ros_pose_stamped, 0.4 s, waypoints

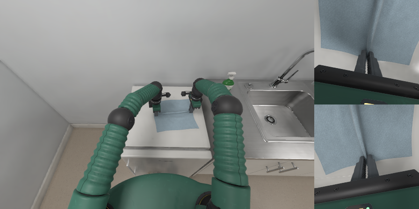R 622 -285 23, 0 0 -100, 100 4 0, 8. L 612 -36 24, -1 0 -100, -100 -4 1, 7. Camera 109 -7 819, 59 -4 -81, -7 -100 0
right_pose: {position: {x: 0.6217, y: -0.2853, z: 0.0231}, orientation: {x: 0.694, y: 0.720, z: -0.002, w: 0.000}}
right_gripper: {position: 0.0075}
left_pose: {position: {x: 0.6120, y: -0.0364, z: 0.0244}, orientation: {x: 0.720, y: -0.694, z: -0.001, w: 0.003}}
left_gripper: {position: 0.0073}

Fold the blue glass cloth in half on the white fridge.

right_pose: {position: {x: 0.6253, y: -0.2854, z: 0.0443}, orientation: {x: 0.695, y: 0.719, z: 0.003, w: 0.000}}
right_gripper: {position: 0.0065}
left_pose: {position: {x: 0.6154, y: -0.0363, z: 0.0455}, orientation: {x: 0.717, y: -0.697, z: 0.000, w: 0.000}}
left_gripper: {position: 0.0060}
